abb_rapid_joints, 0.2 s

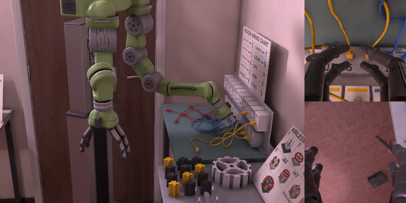R joints 63 6 88 23 111 158 44, 297 -618 297, 0 0 -100, 100 7 0, 126, tips 18 -74 147, 18 74 147, -18 74 147, -18 -74 147. L joints -8 -9 37 71 3 -81 -30, 602 204 77, 53 26 -81, -44 90 0, 19, tips 19 18 146, 18 -17 147, -18 -17 146, -18 18 147. Torso joints 821. Base. Camera 847 -1629 918, -33 87 -37, 93 36 1
T_ROB_R: MoveAbsJ [62.8,5.6,87.7,23.3,110.8,158.4,44.0], vmax, fine, tool0;
T_ROB_R: g_MoveTo 126.1;
T_ROB_R: Set_thumb [18.4,-73.8,146.7];
T_ROB_R: Set_index [18.4,73.7,146.7];
T_ROB_R: Set_middle [-18.4,73.7,146.7];
T_ROB_R: Set_ring [-18.4,-73.7,146.7];
T_ROB_L: MoveAbsJ [-8.3,-9.1,37.2,70.6,2.5,-81.4,-29.9], vmax, fine, tool0;
T_ROB_L: g_MoveTo 19.1;
T_ROB_L: Set_thumb [18.6,17.6,146.4];
T_ROB_L: Set_index [18.4,-17.4,146.5];
T_ROB_L: Set_middle [-18.4,-17.4,146.4];
T_ROB_L: Set_ring [-18.4,17.6,146.6];
Set_torso [821.2];
Set_base [0.0,0.0,0.0];

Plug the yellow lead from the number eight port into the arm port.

T_ROB_R: MoveAbsJ [62.8,5.5,87.8,23.2,110.8,158.5,43.9], vmax, fine, tool0;
T_ROB_L: MoveAbsJ [-9.1,-5.8,35.1,67.2,1.0,-79.0,-29.3], vmax, fine, tool0;
T_ROB_L: g_MoveTo 19.4;
T_ROB_L: Set_thumb [18.6,17.3,146.4];
T_ROB_L: Set_middle [-18.4,-17.7,146.8];
T_ROB_L: Set_ring [-18.4,17.7,147.1];
